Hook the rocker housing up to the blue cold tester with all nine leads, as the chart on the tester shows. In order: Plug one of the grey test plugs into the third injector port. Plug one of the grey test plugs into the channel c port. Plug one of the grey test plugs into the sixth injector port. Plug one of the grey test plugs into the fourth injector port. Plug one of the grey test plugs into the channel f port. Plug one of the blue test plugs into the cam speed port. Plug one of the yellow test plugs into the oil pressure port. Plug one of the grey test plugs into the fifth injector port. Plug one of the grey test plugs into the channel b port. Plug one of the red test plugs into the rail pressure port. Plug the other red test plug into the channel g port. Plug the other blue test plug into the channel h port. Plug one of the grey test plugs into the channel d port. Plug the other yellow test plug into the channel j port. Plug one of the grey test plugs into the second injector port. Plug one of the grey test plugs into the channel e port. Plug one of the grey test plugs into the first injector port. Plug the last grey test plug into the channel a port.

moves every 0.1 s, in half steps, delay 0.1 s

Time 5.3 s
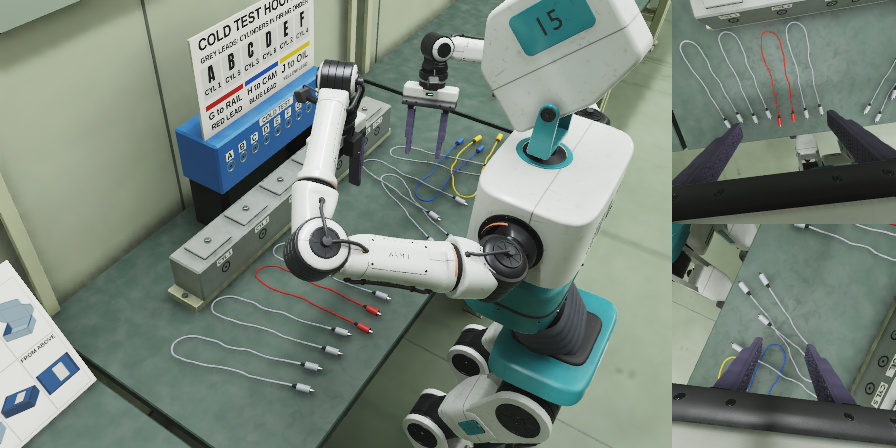C543 R559737570495596474404502526065e632690605 L503701483500600500556501583128e495667416

R526524504496466500500
R526522504494464500496
R524524503494464498500e504504500
R525526502494464498497
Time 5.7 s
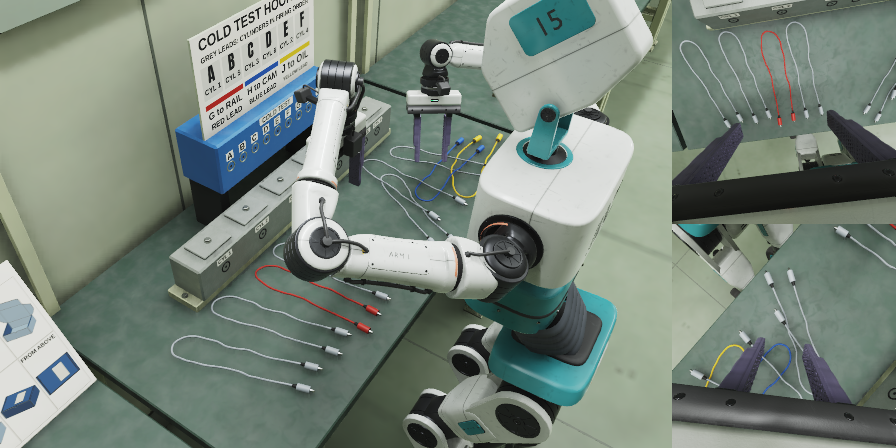C543 R566743571505595469400504496058e635693605 L503701483500600500556501583128e495667416

R525526502494464500500
R524524503494466500497
R524522505494466498500
R524522505496464499496
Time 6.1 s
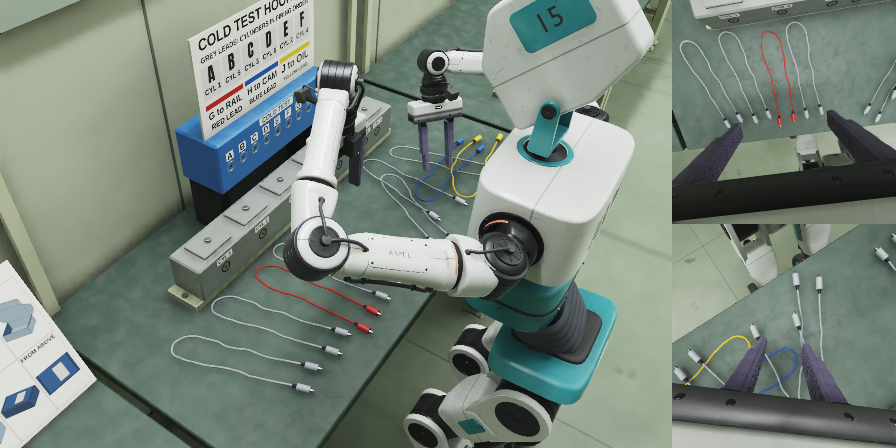C543 R571748571513594467404503472052e635695605 L503701483500600500556501583128e495667416

R526524506496464500500
R526524506494464500497
R526524506494464500500
R526524506494464498497
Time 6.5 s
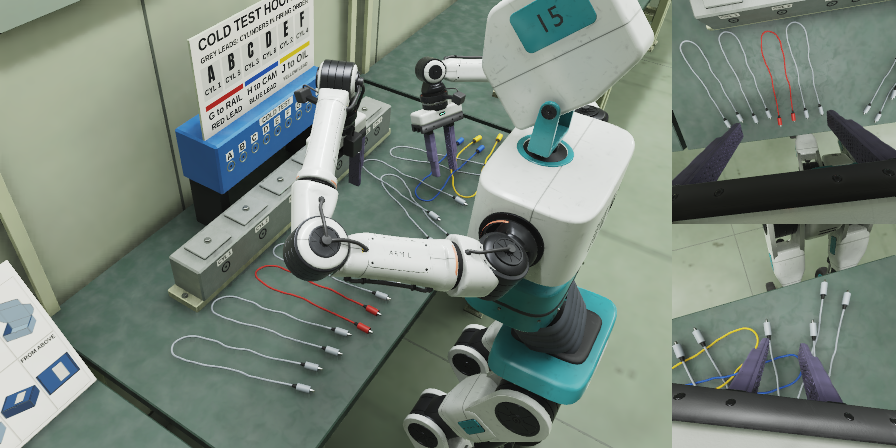C543 R576753572523592468416502446045e635697605 L503701483500600500556501583128e495667416

R525522508494466498500
R523522507496466500500
R517518505496474500500
R514512503498484499500
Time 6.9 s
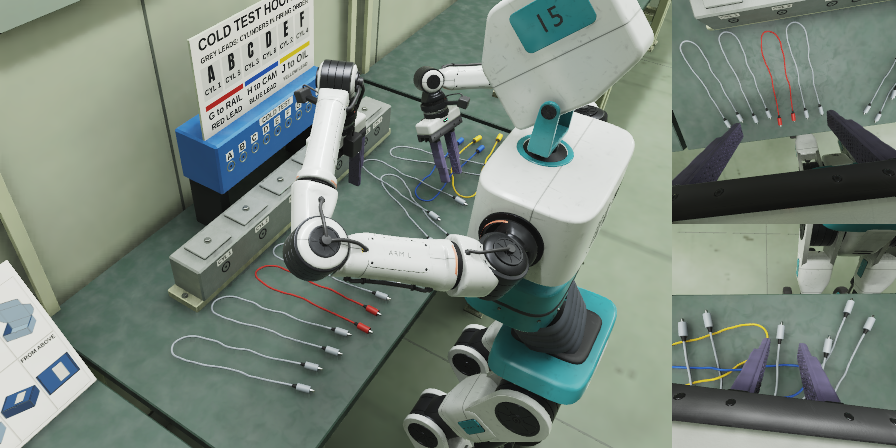C543 R582758574531591471432500426042e635700605 L503701483500600500556501583128e495667416

R508506501500492500500
R502502501500496500503
hold
hold
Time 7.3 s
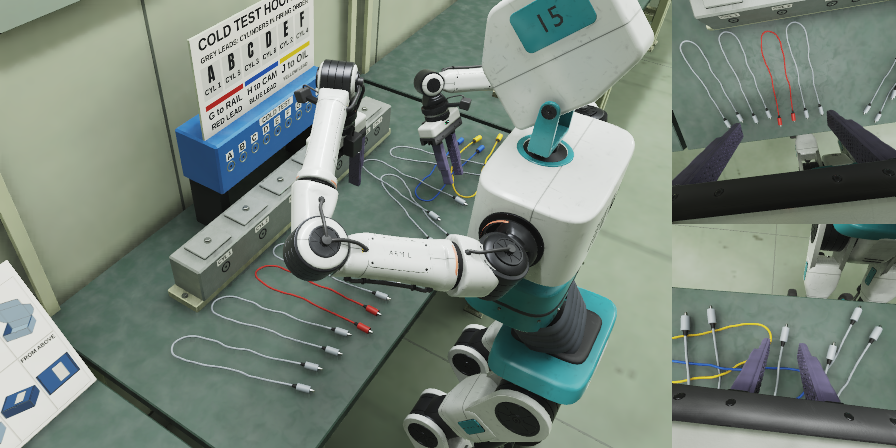C543 R583759574533590472437499422043e635700605 L503701483500600500556501583128e495667416

R500500500500502500495
hold
hold
R504512495500502500489
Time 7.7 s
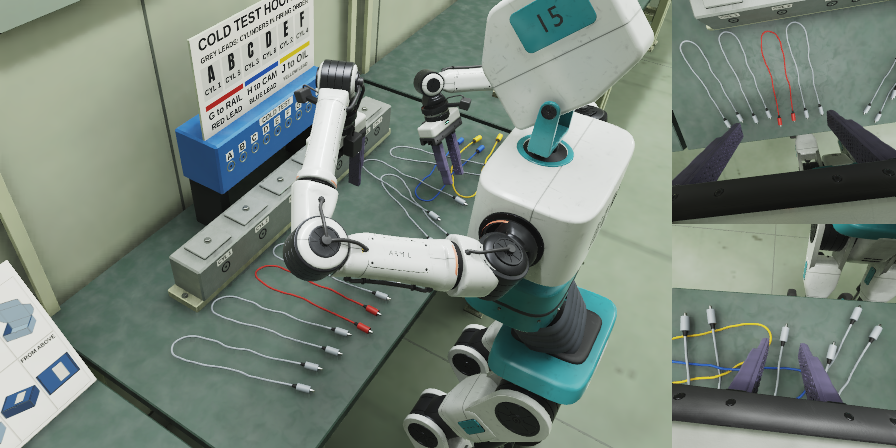C543 R583759574533590472436499423045e635700605 L503701483500600500556501583128e495667416

R509524493500504500481
R512536492500506500500e515504500
R515544491500506500496
R516546487500506500500
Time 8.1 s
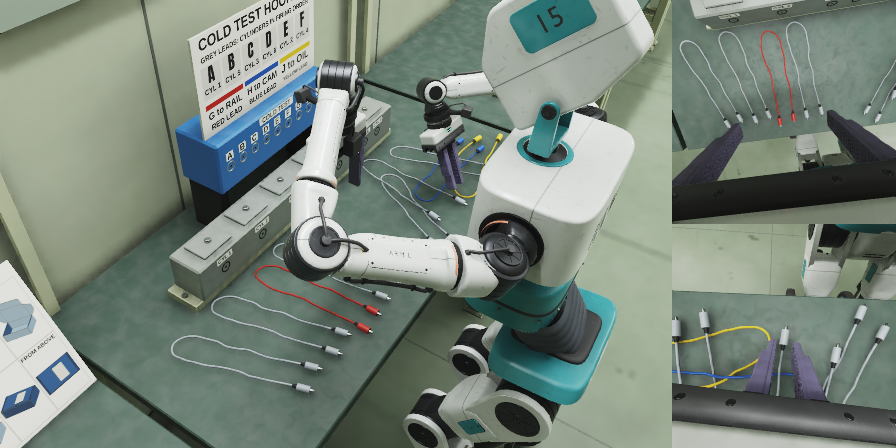C543 R585767572532590471433499425019e638702604 L503701483500600500556501583128e495667416

R515544484
R512536487
R507524492
R504512495
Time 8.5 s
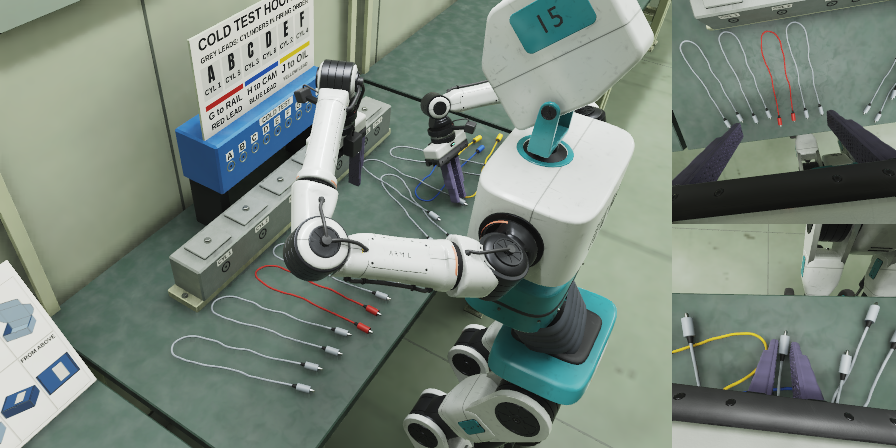C543 R588774570531590470432499426019e640704604 L503701483500600500556501583128e495667416

hold
R500500500
hold
R500500500500500500481
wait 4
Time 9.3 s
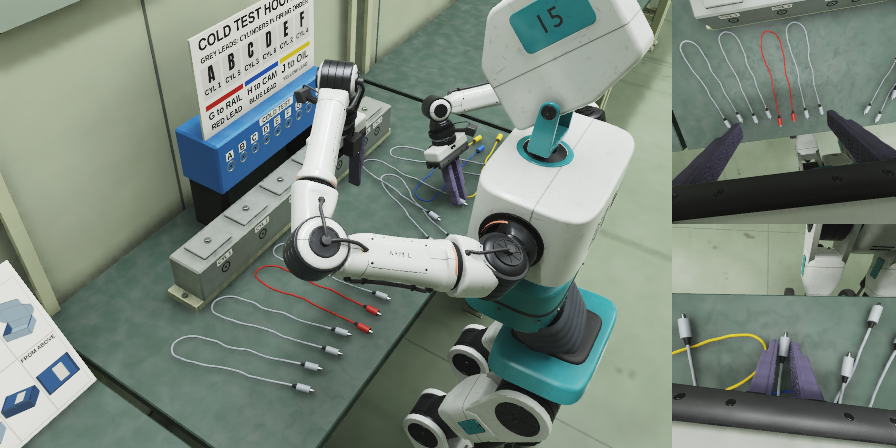C543 R588775569531590471432499426019e640704604 L503701483500600500556501583128e495667416

hold
hold
hold
R496476500500508500500
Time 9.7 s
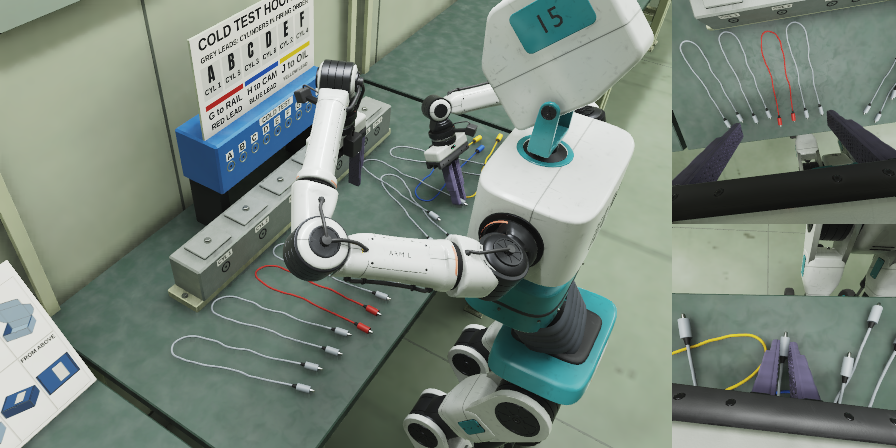C543 R588775569531590471432499426014e640704604 L503701483500600500556501583128e495667416

R490454503500516500500
R485444500500526500500
R481446494500532500500
R478458491500534500500
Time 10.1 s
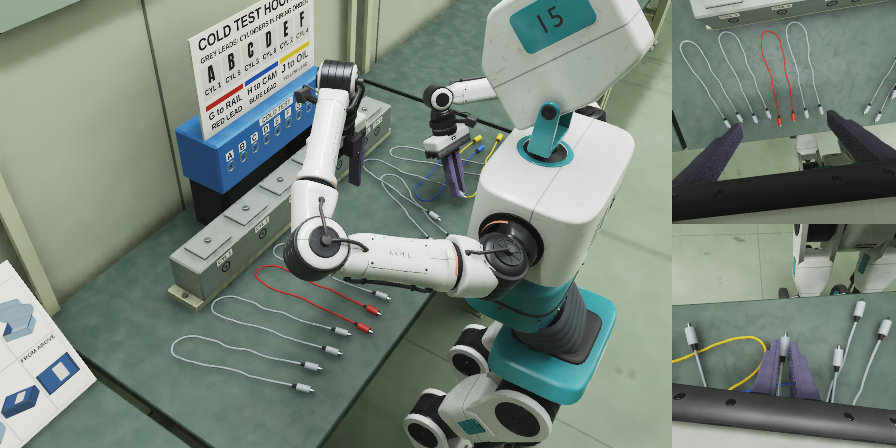C543 R586767569527590467424499435014e642702604 L503701483500600500556501583128e495667416

R477472488498536499500
R477478488498536499500
R477478488500536500500
R477478488500536500500e508486501
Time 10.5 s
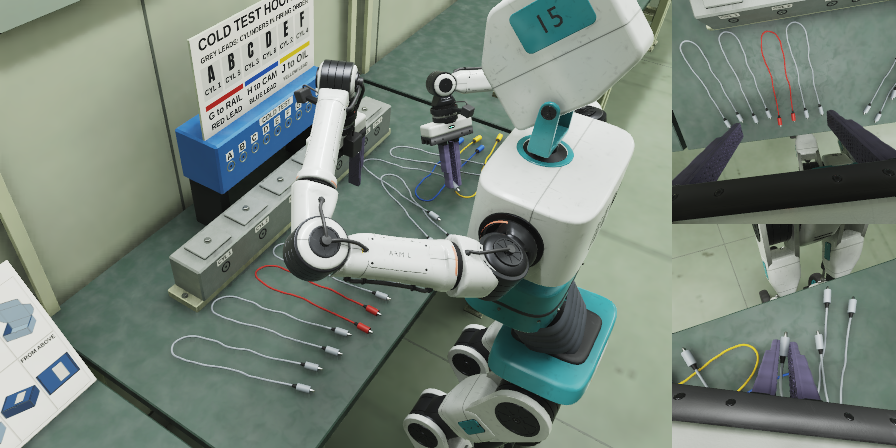C543 R580759567516590460408499461014e644699604 L503701483500600500556501583128e495667416

R476478490500534500500
R476478490499534502500
R478478491499536502500
R478478491498536499500
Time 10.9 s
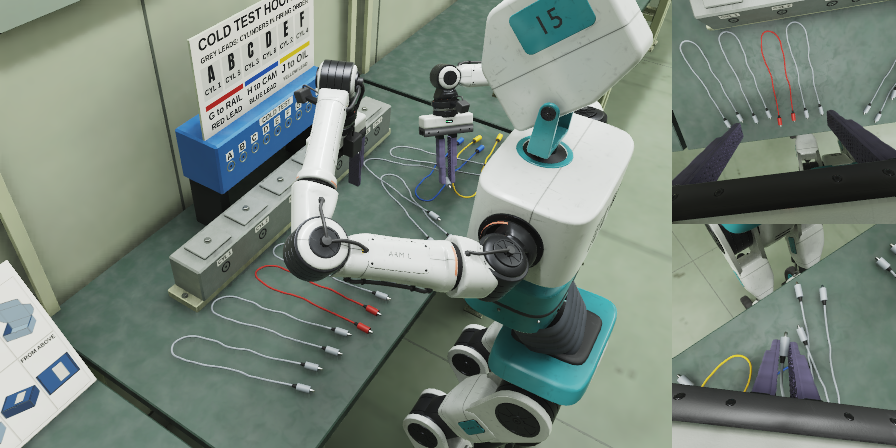C543 R576755565506590458401499483014e645697605 L503701483500600500556501583128e495667416

R476480490498534499500
R474482490500534500500
R471486486500536500500
R464490481500536500500
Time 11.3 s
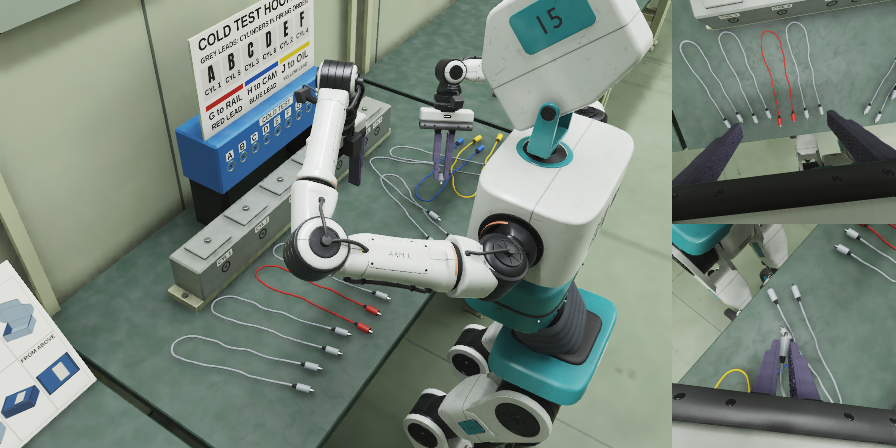C543 R570750563495590457401499511014e647696604 L503701483500600500556501583128e495667416

R458494475500536500500
R456496471500534500500
R455496473499534502500
R455494473499536502500
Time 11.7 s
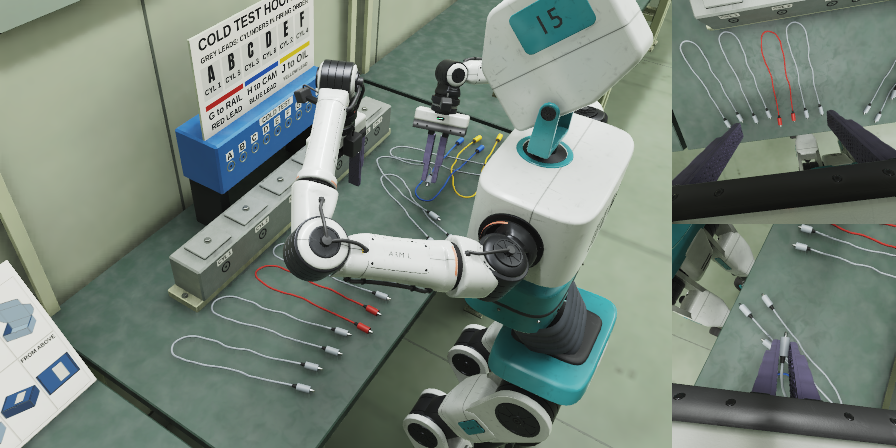C543 R561749558484590460407500537014e644697605 L503701483500600500556501583128e495667416

R457494472500536500500e471494501
R457496472500536500500e467492502
R456496476500536500500
R456496476500536500500
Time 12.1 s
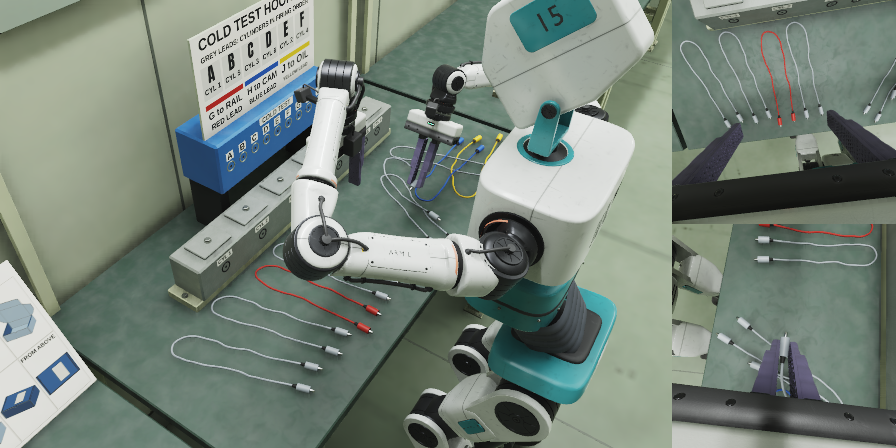C543 R550748551472590467423499564014e635696605 L503701483500600500556501583128e495667416

R456496476499536502500
R456498476499536502500
R458498476500536500500
R458496476500536500500
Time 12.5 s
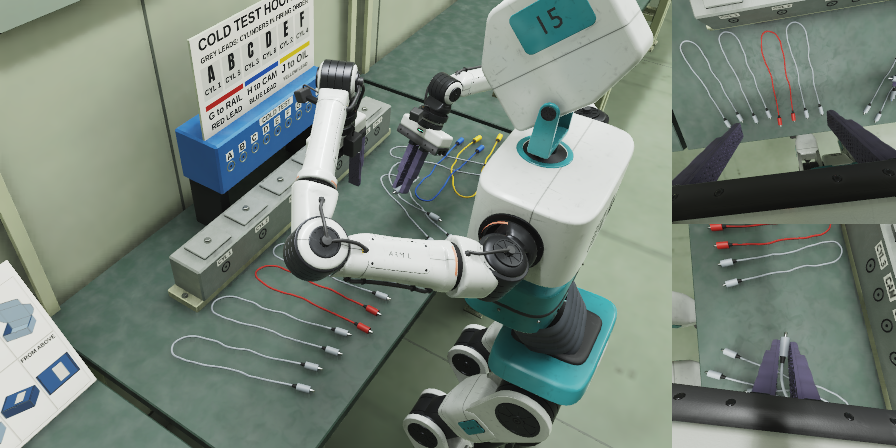C543 R542747547465590475440499580014e628696605 L503701483500600500556501583128e495667416

R458494476500536500500
R456494476500536500500
R455496478500534500500
R458498481499534502500
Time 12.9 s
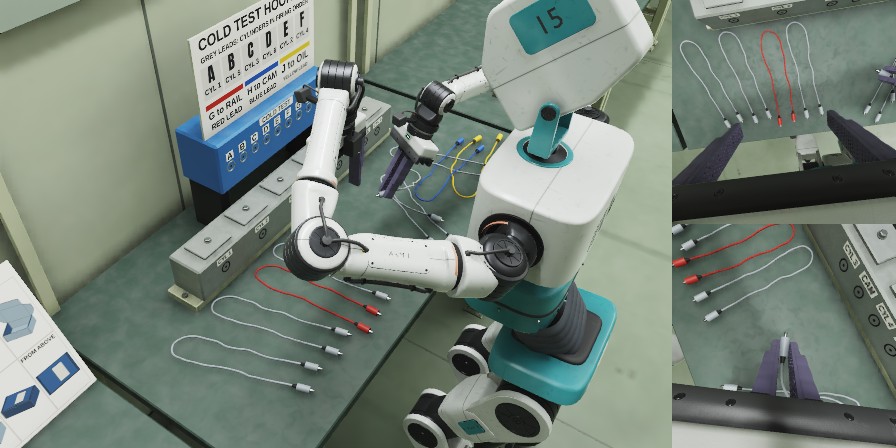C543 R532746542460590485464499593014e614695602 L503701483499600500556501583128e495667416

R459500484499536502500
R458506485500536500500
R457510489500536500500
R457508494500536500500
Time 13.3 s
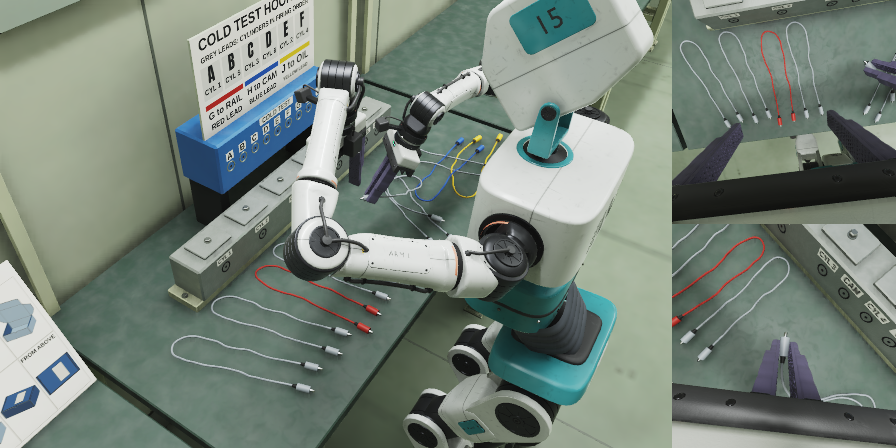C543 R523746538457590497491499600014e600695597 L503701483499600500556501583128e495667416

R457508494500536500500
R458508492500536500500e450494465
R459510490499534502500
R458510492501534503500
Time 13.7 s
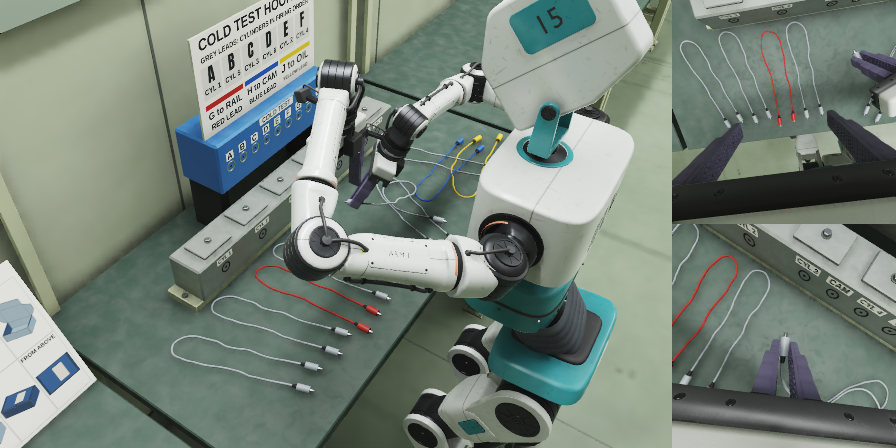C543 R513748536458591508518499598014e588695589 L503701483499600500556501583128e495667416

R457512494500536500500
R457510494500536500500
R460508492500534500500
R470504494501526503500
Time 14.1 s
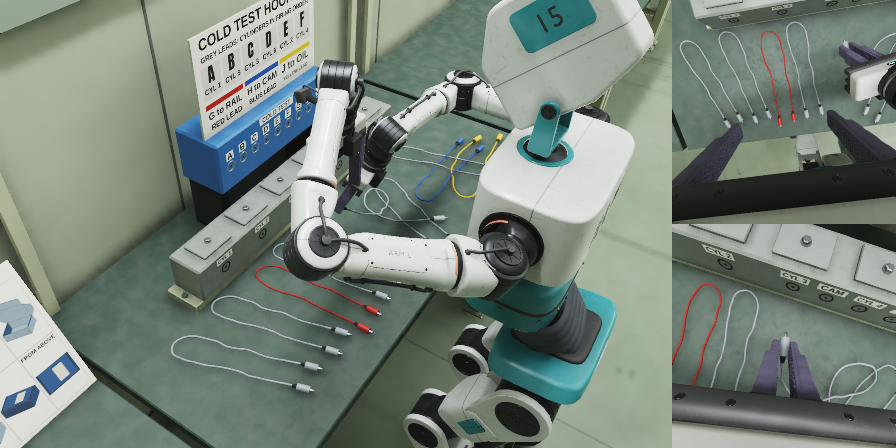C543 R503751535463591521547499588014e576696576 L503701483500600500556501583128e495667416

R480502496501516503500
hold
R498500499500502500500
R500500500
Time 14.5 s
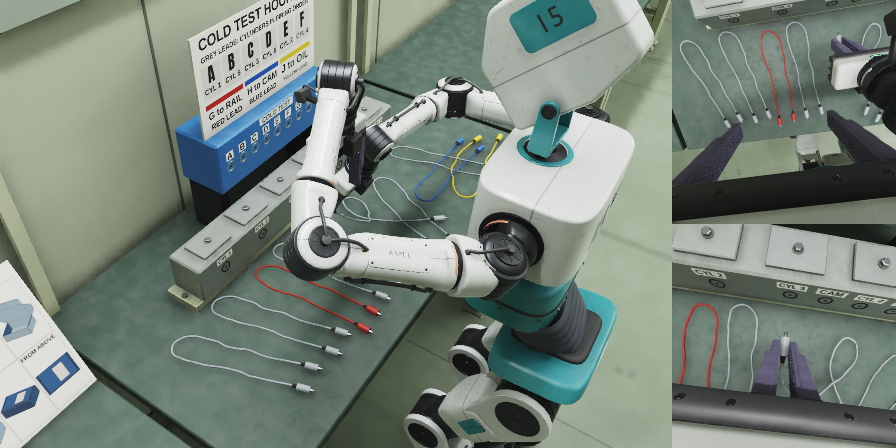C543 R499752534465590525556499583014e573696573 L503701483500600500556501583128e495667416

hold
R499502502
R491508507
R480516513
R471524518
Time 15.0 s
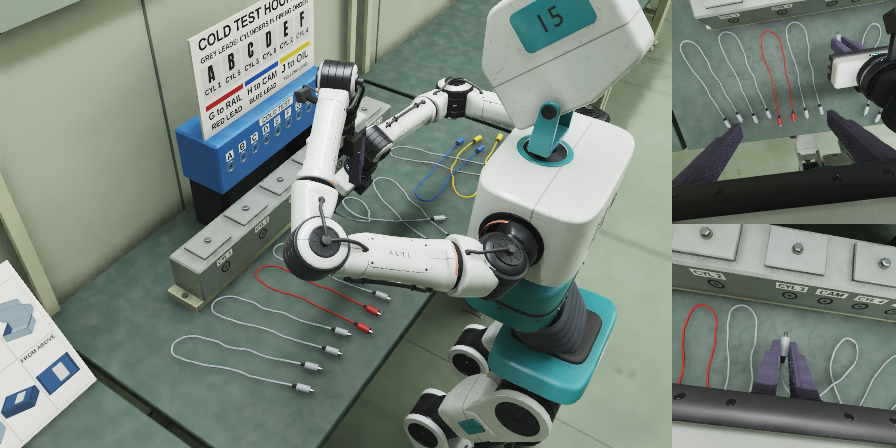C543 R499752535465590525557499582014e573697573 L503701483500600500556501583128e495667416

R465526523
R460524525500500500500
R461520527e492500488
R468514521
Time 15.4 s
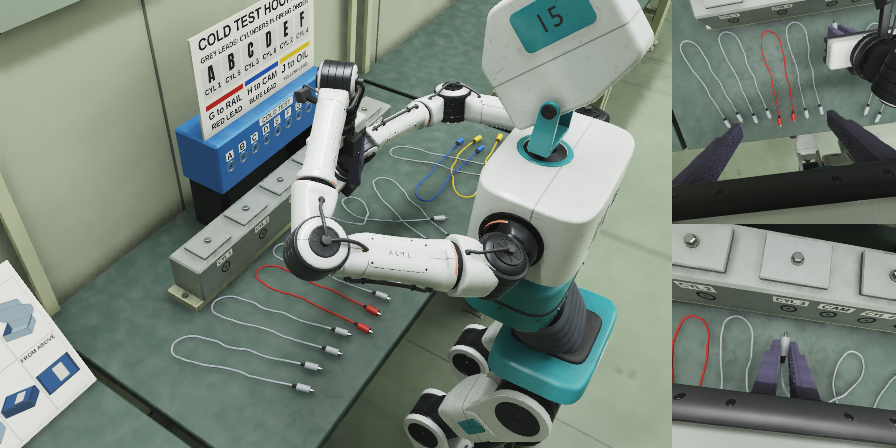C543 R491758539465590525557499582014e572699571 L503701483500600500556501583128e495667416

R479506515
R491504507
hold
hold
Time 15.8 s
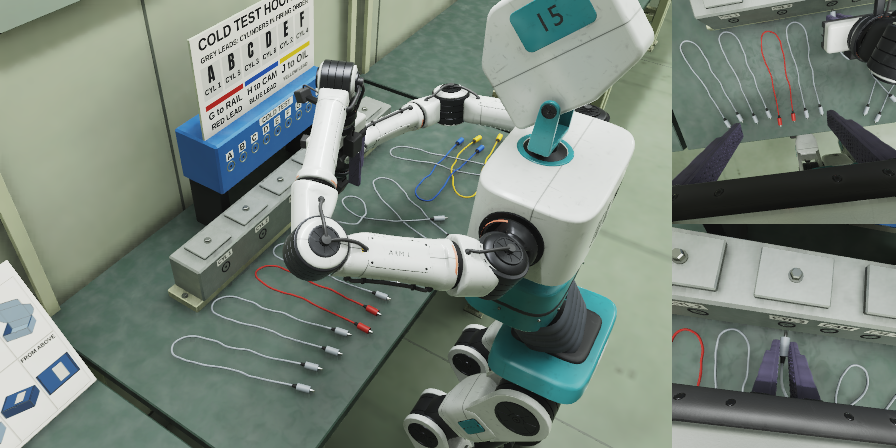C543 R486760543465590525557499582014e571699569 L503701483500600500556501583128e495667416

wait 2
R495498502
R490498504
R487498506
R489500506
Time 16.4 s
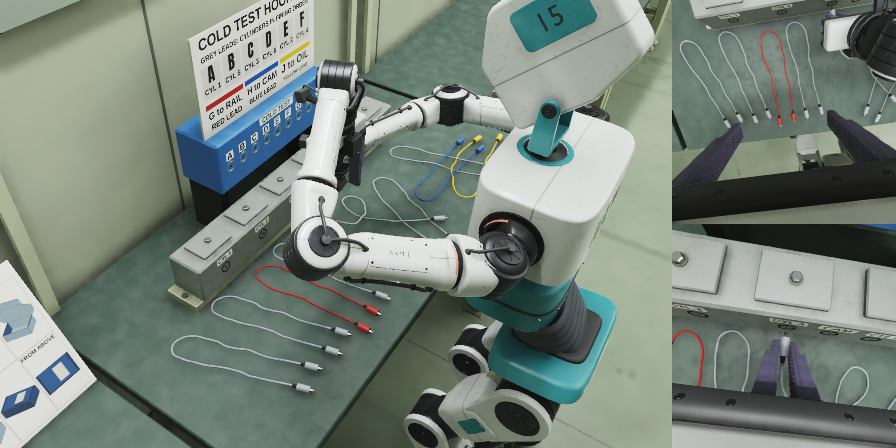C543 R485760544465590525557499582014e571699569 L503701483500600500556501583128e495667416

R491500505
R491500505
R491500505
R491500505
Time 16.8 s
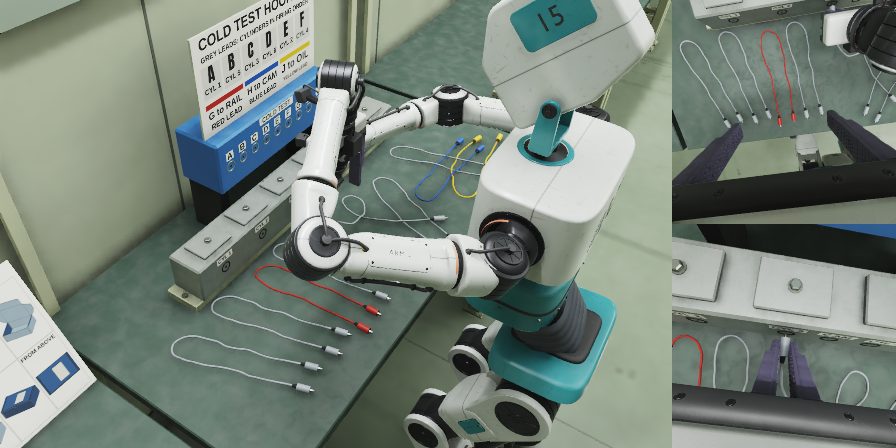C543 R483760545465590525557499582014e570699568 L504701483499600500556501583128e495667416

R489502506
R489502506
hold
hold
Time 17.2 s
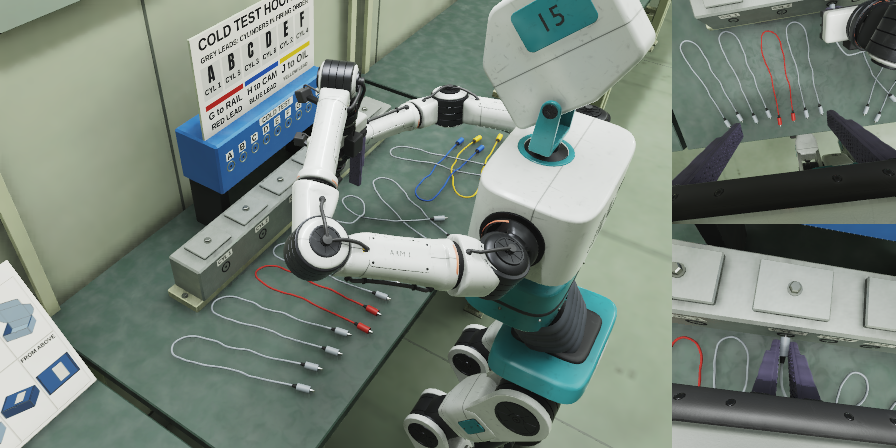C543 R483760545466591525557499582014e570698567 L504701483499600500556501583128e495667416

R489502506
R488504508499498502500
hold
R489506506
R489506506
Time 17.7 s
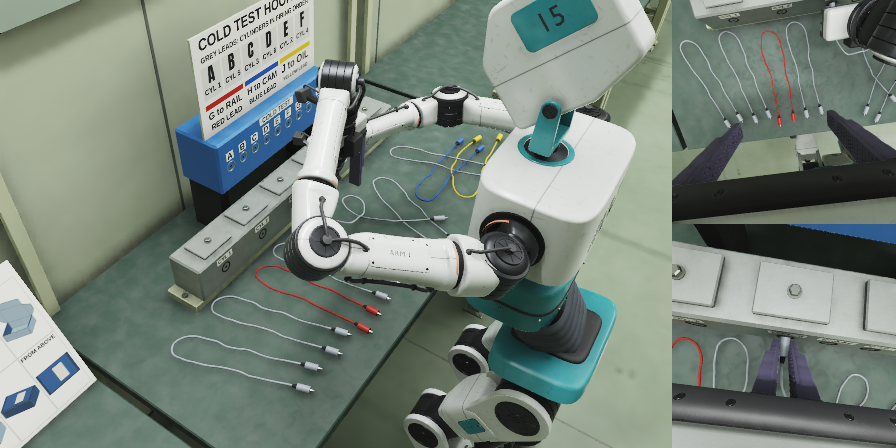C543 R482760545466591524556499583014e570698567 L504701483499600500556501583128e495667416

hold
R491506507
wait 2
R489504506
R488502508
hold
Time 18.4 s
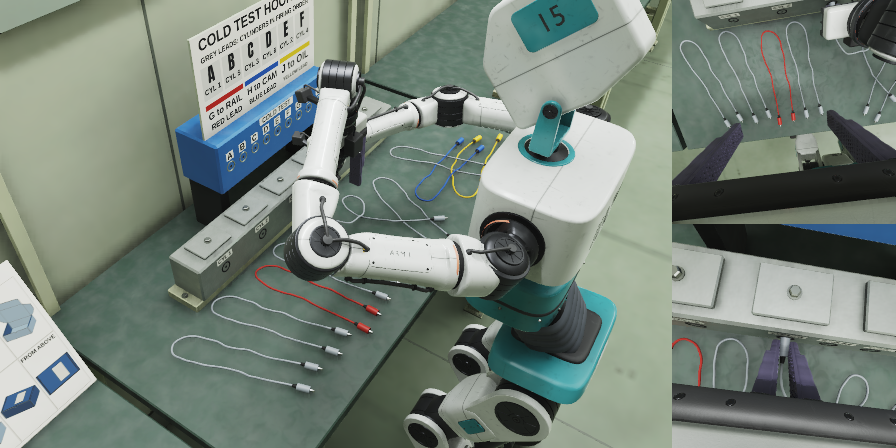C543 R482760546466591524556499583014e570698567 L504701483499600500556501583128e495667416

R486502507
hold
hold
R491500507
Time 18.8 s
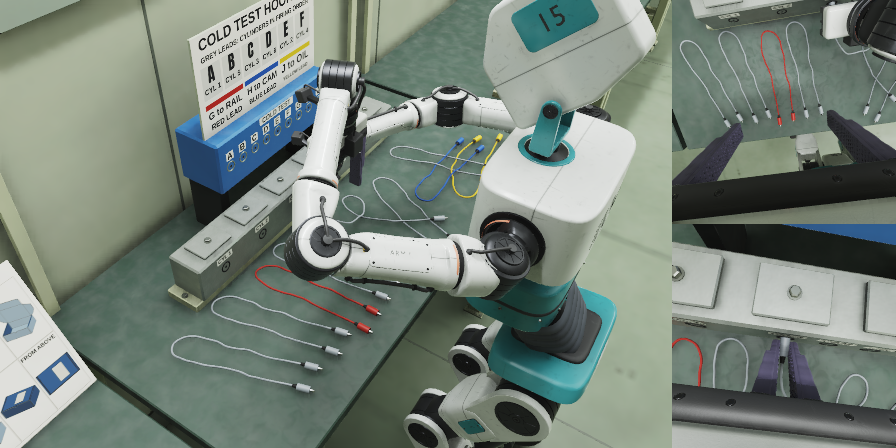C543 R482760546467591524556499583014e569698567 L504701483499600500556501583128e495667416

R494500504
R497498501
R500498500501500503500
hold
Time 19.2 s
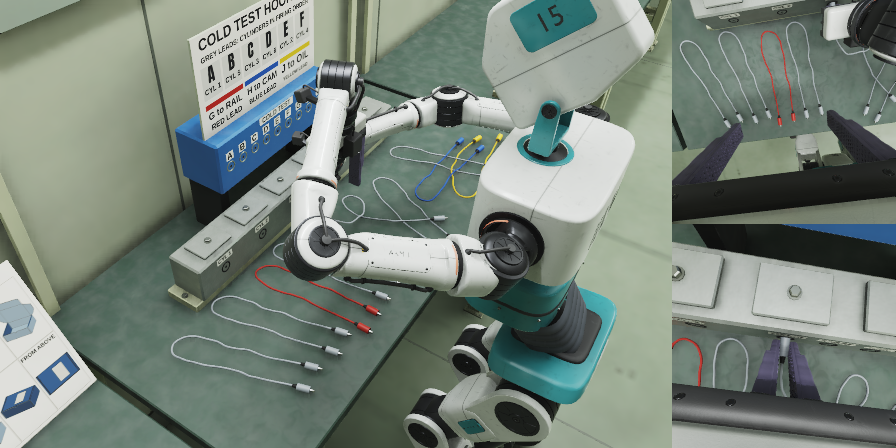C543 R482760546466591524556499583014e570699567 L503701483500600500556501583128e495667416

hold
R500498500500500500515
hold
hold
hold
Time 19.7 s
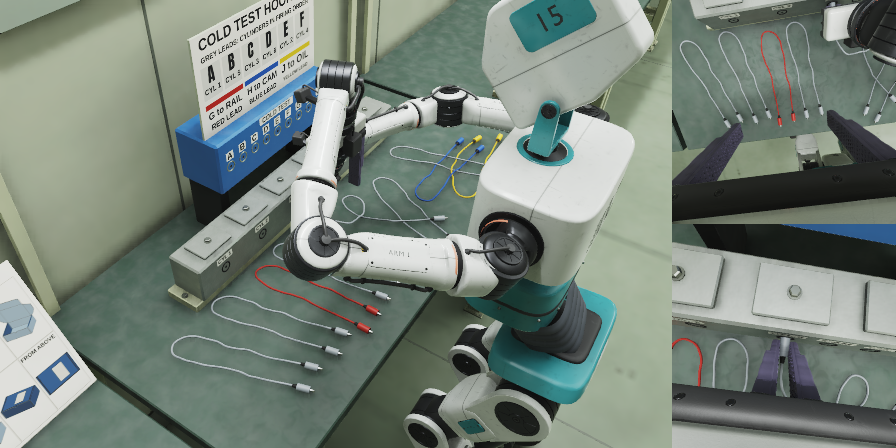C543 R482760546466591524556499583014e570699568 L503701483500600500556501583128e495667416

hold
hold
hold
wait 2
R511480494
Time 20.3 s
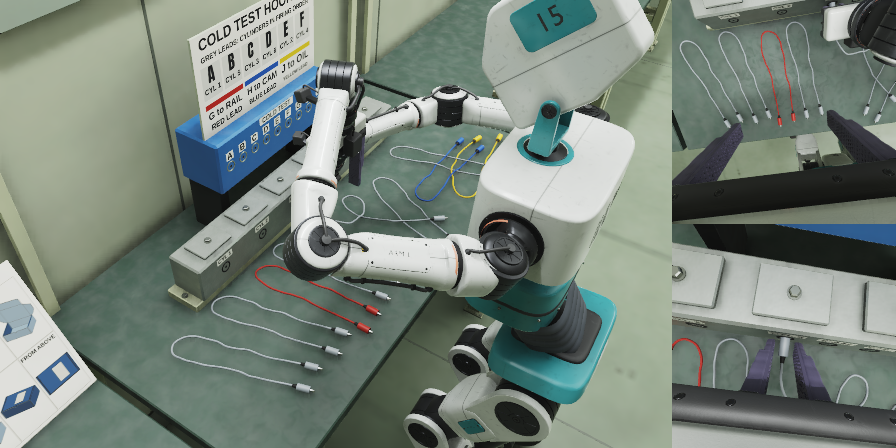C543 R482759546465591525556499583029e570698568 L503701483500600500556501583128e495667416

R522458487
R533440487500494500500
R542436491501484498500e522464537
R546450504499476497500
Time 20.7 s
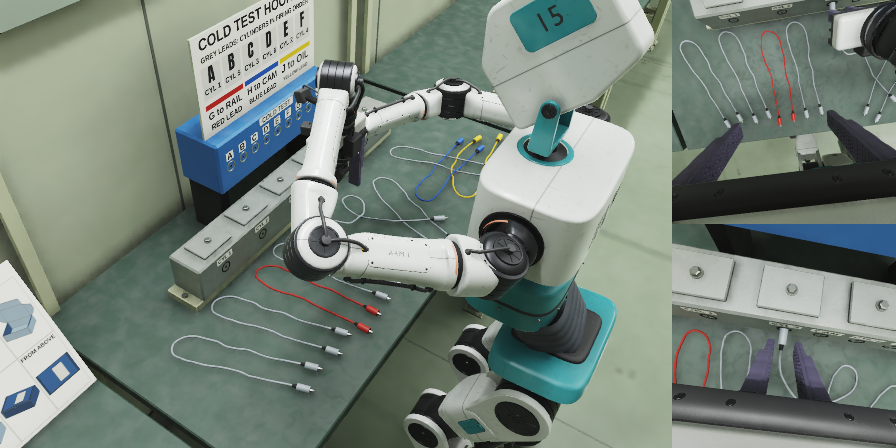C543 R487749543464590523553499585029e572695571 L503701483500600500556500583128e495667416

R548476515500468496500
R549490524500464496500
R548492526500464496500
R548492526500464496500
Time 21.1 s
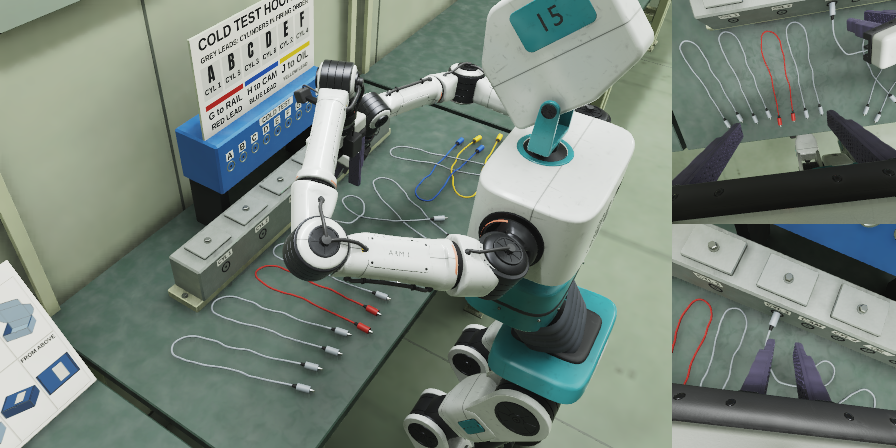C543 R498744547461591514531498595029e581692582 L503701483500600500556500583128e495667416

R549492524500464496500
R551490523500466494500
R553488524500466494500
R553488524498464495500
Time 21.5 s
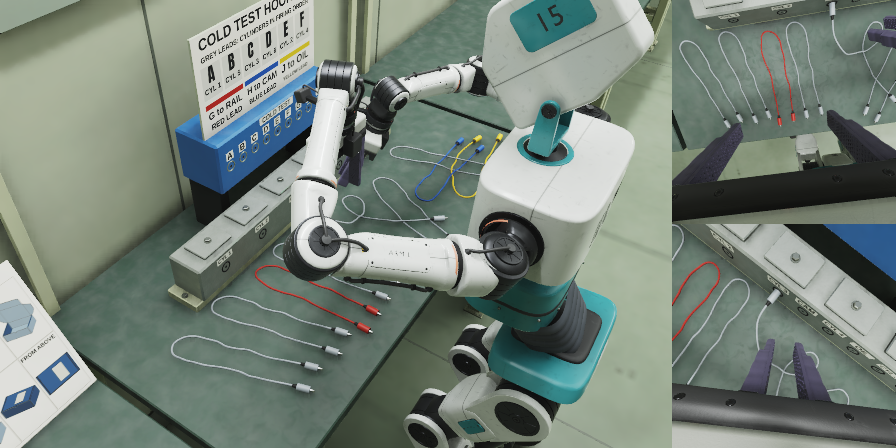C543 R509741552462592504504497600029e593692592 L503701483500600500556500583128e495667416

R553492524498464495500
R551490523500466496500
R551492523500466496500
R550494525500464496500
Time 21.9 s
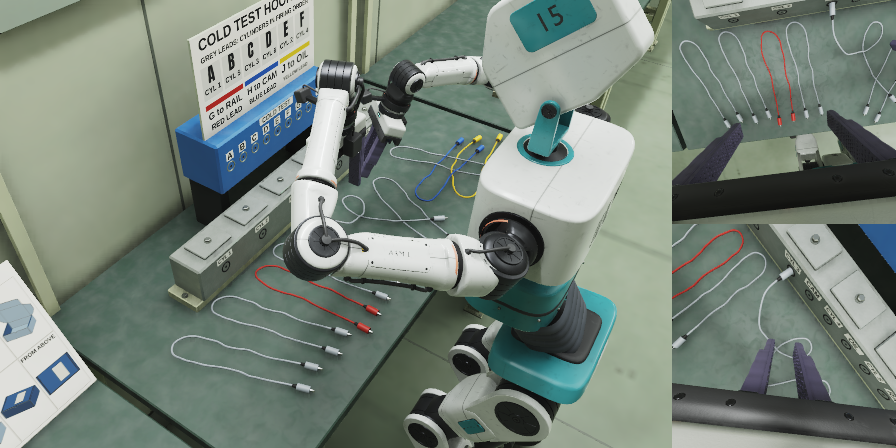C543 R520739557465593493477498597029e605692599 L503701483500600500556500583128e495667416

R550498527501464498500
R549502528501464498500
R549506528501464498500
R550508531500466500500
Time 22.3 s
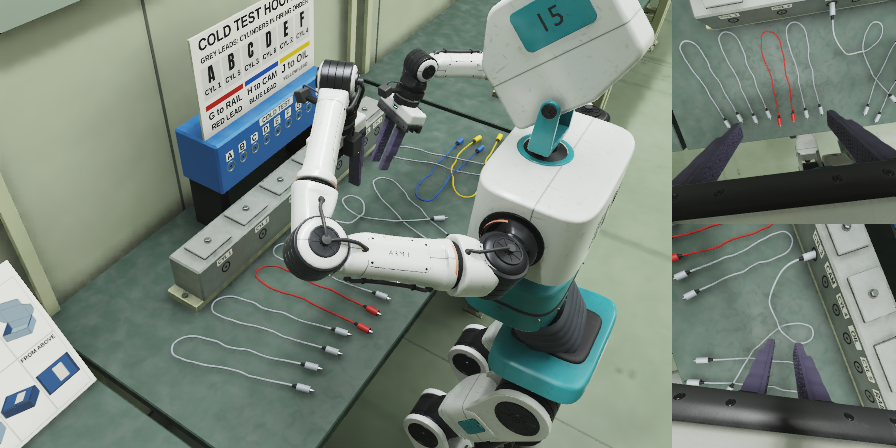C543 R533739564470594483448499586029e620694604 L503701483500600500556500583128e495667416

R551508534500466500500
R551506534501464498500e549496507
R550504535501464498500
R552504536500464500500
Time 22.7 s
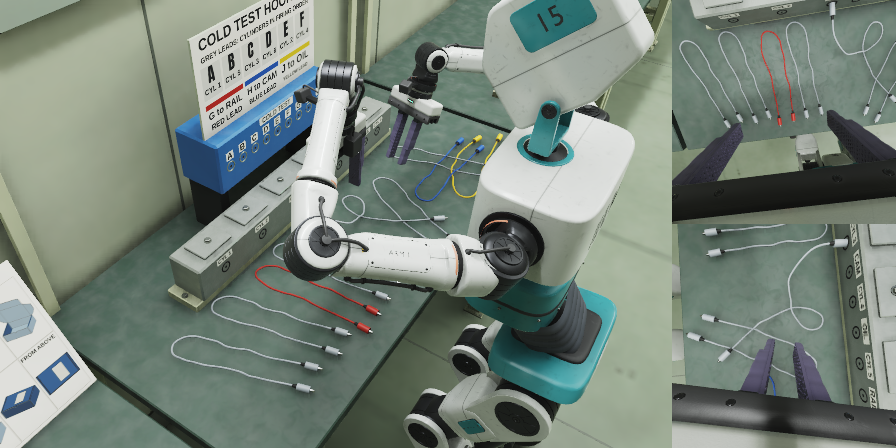C543 R543740570474594477430498571029e629694605 L503701483500600500556500583128e495667416

R555506535498464499500
R556506533501464498500
R556506533501464498500
R554506533500464500500
